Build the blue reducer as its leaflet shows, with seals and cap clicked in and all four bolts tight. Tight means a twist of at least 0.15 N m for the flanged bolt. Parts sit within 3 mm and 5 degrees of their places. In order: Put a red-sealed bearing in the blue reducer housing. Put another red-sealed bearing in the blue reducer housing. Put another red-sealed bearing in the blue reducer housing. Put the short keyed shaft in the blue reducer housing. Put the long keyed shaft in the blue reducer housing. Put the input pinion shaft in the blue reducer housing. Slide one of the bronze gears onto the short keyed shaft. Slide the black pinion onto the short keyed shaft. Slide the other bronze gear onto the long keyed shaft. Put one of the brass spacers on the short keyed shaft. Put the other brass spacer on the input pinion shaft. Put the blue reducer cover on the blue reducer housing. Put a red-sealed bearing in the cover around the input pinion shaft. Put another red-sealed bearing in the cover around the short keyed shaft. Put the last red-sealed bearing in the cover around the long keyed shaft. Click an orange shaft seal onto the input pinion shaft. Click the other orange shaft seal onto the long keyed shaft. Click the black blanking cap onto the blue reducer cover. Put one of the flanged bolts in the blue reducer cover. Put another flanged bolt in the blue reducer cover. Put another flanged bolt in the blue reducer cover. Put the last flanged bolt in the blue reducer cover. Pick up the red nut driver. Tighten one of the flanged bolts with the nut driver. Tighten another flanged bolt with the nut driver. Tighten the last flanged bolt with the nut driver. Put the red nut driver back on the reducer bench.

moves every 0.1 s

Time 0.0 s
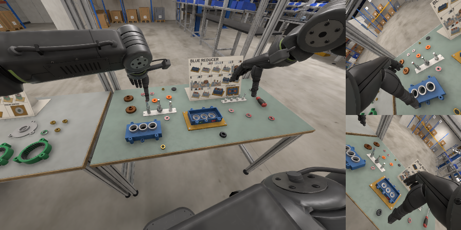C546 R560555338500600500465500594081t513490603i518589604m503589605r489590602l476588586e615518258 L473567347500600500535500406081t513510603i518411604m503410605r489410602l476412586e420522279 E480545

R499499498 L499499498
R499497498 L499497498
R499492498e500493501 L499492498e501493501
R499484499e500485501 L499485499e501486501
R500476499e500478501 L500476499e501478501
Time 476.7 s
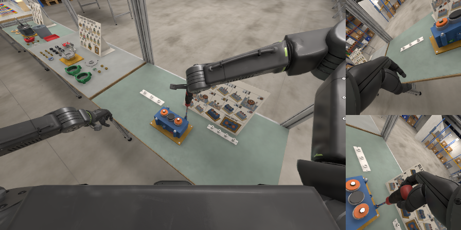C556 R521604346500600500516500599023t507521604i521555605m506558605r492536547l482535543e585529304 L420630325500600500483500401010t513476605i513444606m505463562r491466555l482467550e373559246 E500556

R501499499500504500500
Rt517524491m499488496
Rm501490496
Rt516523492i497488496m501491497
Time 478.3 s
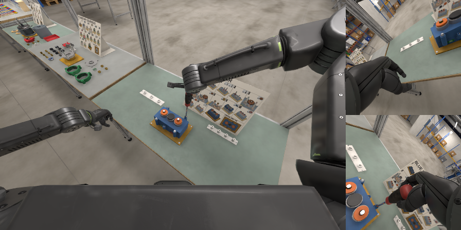C556 R521604346500600500526500597022t508521604i521557605m504556605r492536547l482535543e580525305 L420630325500600500483500401010t513476605i513444606m505463562r491466555l482467550e373559246 E500556

hold
R501499498500499500500t509513497i498492498m500495499
R502499498500496500500t502502500i500499500m500499500
R502499498500493500500t500499500i500501500m500501500
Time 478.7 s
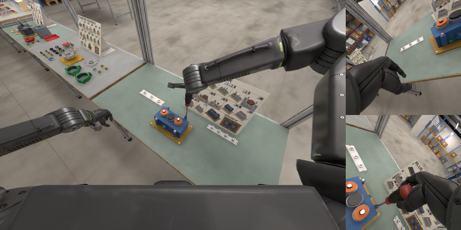C556 R521604346500600500523500597024t508520604i521557605m504557605r492536547l482535543e581525304 L420630325500600500483500401010t513476605i513444606m505463562r491466555l482467550e373559246 E500556

R502499498500489500500t500499500i500502500m500502500
R501500498500475500500t501499500i500502500m500502500e517499492
R501500498500458500500t501498500i500502500m500503500
R501500498500445500500t502494500i499505500m500506500r500500501l500499502e539510483
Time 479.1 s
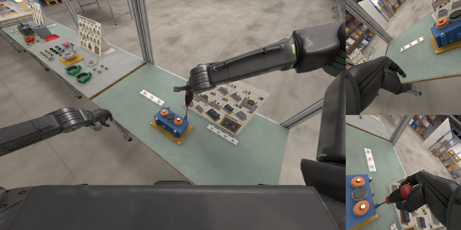C556 R521604346501600499492501600029t509518604i521560605m504560605r492536547l482535543e586525302 L420630325500600500483500401010t513476605i513444606m505463562r491466555l482467550e373559246 E500556

R502499498500440501500t503495500m501505500r500499503
R503499499500440501500r500497504l500498505e534517485
R502499499500442501500t502499500r500499505l500500503
R500499500501444502500l500500502e520527495
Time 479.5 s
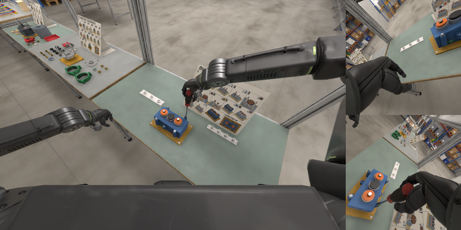C556 R521604345502600498432503573037t512514604i520564605m505564605r492534552l482534547e596529297 L420630325500600500483500401010t513476605i513444606m505463562r491466555l482467550e372559247 E500556

R499498501501445502500r500501503l500500501e518543499
R500498501501444502500r500500502l500500501
R502499500500441502500r500500502l500500501
R501498499499447503500l500500501
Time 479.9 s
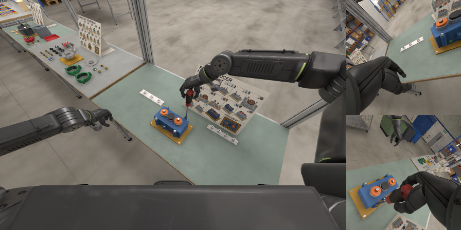C556 R521604346503600500402503519038t512514604i520564605m505564605r492534555l482534548e600542298 L420629325500600500483500401010t513476605i513444606m505463562r491466555l482467550e372559246 E500556

R500498498499464503500l501499502
hold
hold
Rt501505500i500495500m500495500
